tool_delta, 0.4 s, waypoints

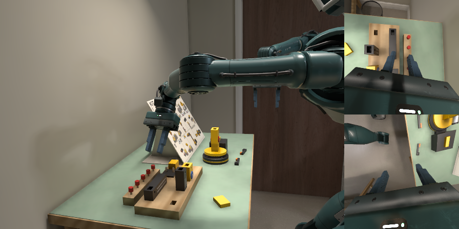R 389 183 1102, 0 100 0, -95 0 31, 74. L -71 262 816, -29 83 -48, -87 -2 49, 33. Base. Camera 1164, -1 18 98, 100 5 0

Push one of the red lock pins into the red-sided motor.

L556526589497521506500 B500500500
